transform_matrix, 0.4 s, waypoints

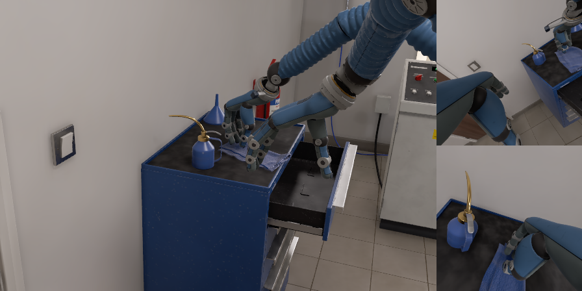R 872 -563 199, 1 -1 -100, 89 -45 1, 19, tips 27 52 198, 37 97 199, 7 98 199, -22 99 194. L 592 -100 339, 0 0 -100, -100 0 0, 154, tips 26 17 196, 37 -167 198, 7 -168 200, -22 -169 194. Camera 411 1042 840, 30 -88 -37, -94 -33 4
right matrix: 0.453 0.892 0.010 0.872 0.892 -0.453 -0.009 -0.563 -0.004 0.013 -1.000 0.199; gripper: 0.019; thumb: 0.027 0.052 0.198; index: 0.037 0.097 0.199; middle: 0.007 0.098 0.199; ring: -0.022 0.099 0.194
left matrix: -0.001 -1.000 0.000 0.592 -1.000 0.001 0.002 -0.100 -0.002 0.000 -1.000 0.339; gripper: 0.154; thumb: 0.026 0.017 0.196; index: 0.037 -0.167 0.198; middle: 0.007 -0.168 0.200; ring: -0.022 -0.169 0.194

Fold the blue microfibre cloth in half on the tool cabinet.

right matrix: 0.453 0.891 0.036 0.887 0.891 -0.453 -0.016 -0.570 0.002 0.039 -0.999 0.172; gripper: 0.020
left matrix: -0.001 -1.000 -0.001 0.592 -1.000 0.001 0.001 -0.100 -0.001 0.001 -1.000 0.338
